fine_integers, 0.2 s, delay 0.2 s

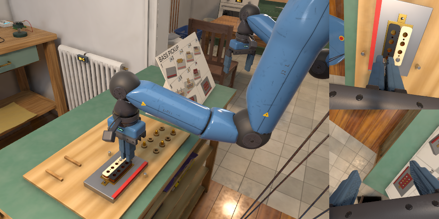R 553 -3 188, 0 0 -100, 0 100 0, 94. L 250 527 91, -1 0 -100, 75 66 -1, 8. Base. Camera -285 613 598, 79 -28 -54, -30 -95 5
55300,-319,18768,0,-31410,15,9400,25032,52687,9116,-12879,-28601,72,810,0,0,0

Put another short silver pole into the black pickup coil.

55248,-372,18795,0,-31414,3,9400,26144,52826,7980,-12888,-28642,25,10,0,-2,0
